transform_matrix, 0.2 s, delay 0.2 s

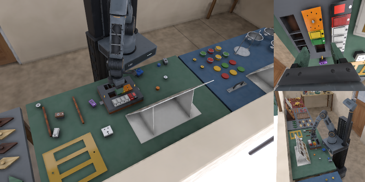R 273 -226 101, 0 0 -100, 98 -22 0, 64. Base. Camera 829 -626 919, -44 45 -78, 66 75 6
matrix: 0.216 0.976 0.004 0.273 0.977 -0.216 0.001 -0.226 0.002 0.004 -1.000 0.101; gripper: 0.064
base: 0.000 0.000 0.000

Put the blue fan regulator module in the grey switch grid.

matrix: 0.215 0.977 0.004 0.274 0.977 -0.215 0.000 -0.225 0.001 0.004 -1.000 0.101
base: 0.000 0.000 0.115
